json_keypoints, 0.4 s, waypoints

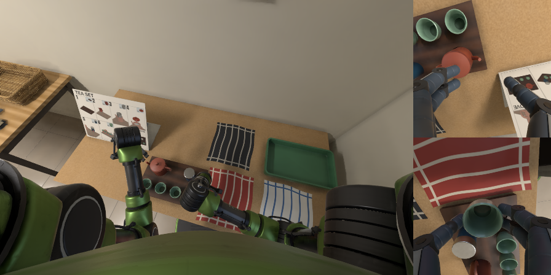R 253 20 880, 1 -1 -100, -94 34 -1, 46, tips 0 -32 145, 12 32 147, -12 31 147. L 395 336 952, 0 0 -100, 53 85 0, 66, tips 0 42 145, 12 -41 147, -12 -41 147. Base. Camera 97 2 1655, 48 1 -87, 2 -100 0
{"right": {"points": [251.9, 21.1, 999.9, 283.9, 9.1, 880.2, 221.6, 31.5, 879.6], "thumb": [0.0, -32.1, 145.1], "index": [11.5, 31.6, 146.8], "middle": [-11.5, 30.8, 146.7]}, "left": {"points": [394.2, 336.0, 1072.1, 417.4, 372.5, 952.2, 371.8, 299.5, 952.1], "thumb": [0.0, 42.2, 145.2], "index": [11.5, -41.1, 146.9], "middle": [-11.5, -40.8, 146.6]}, "base": [0.0, 0.0, 0.000]}

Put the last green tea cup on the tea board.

{"right": {"points": [227.6, 83.5, 965.2, 252.2, 78.2, 845.1, 201.9, 89.1, 845.3], "thumb": [0.0, -23.4, 143.4], "index": [11.5, 23.8, 145.6], "middle": [-11.5, 23.8, 145.6]}, "left": {"points": [394.3, 336.5, 1071.9, 417.7, 373.4, 952.0, 371.6, 299.7, 951.8], "thumb": [0.0, 41.7, 145.2], "index": [11.5, -41.5, 146.9], "middle": [-11.5, -40.5, 146.6]}, "base": [0.0, 0.2, 0.000]}
